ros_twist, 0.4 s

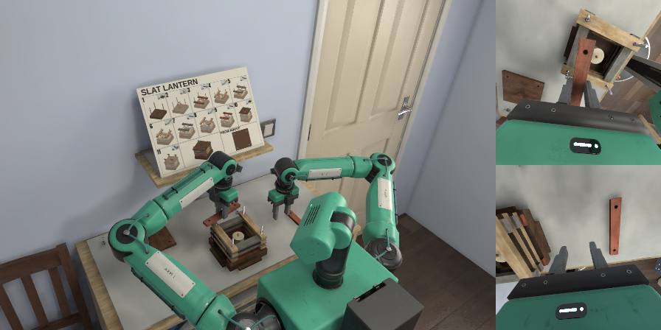R 477 -185 108, 0 0 -100, 0 -100 0, 44. L 519 53 190, 0 0 -100, -98 -20 0, 23. Base. Camera -385 572 1139, 67 -46 -58, -54 -84 4

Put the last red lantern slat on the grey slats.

right_twist: {linear: {x: -0.011, y: -0.185, z: -0.093}, angular: {x: 0.01, y: 0.00, z: 0.00}}
right_gripper: {position: 0.044}
left_twist: {linear: {x: 0.051, y: -0.107, z: -0.030}, angular: {x: 0.01, y: 0.02, z: -0.46}}
left_gripper: {position: 0.000}
cmd_vel: {linear: {x: 0.000, y: 0.000}, angular: {z: 0.002}}
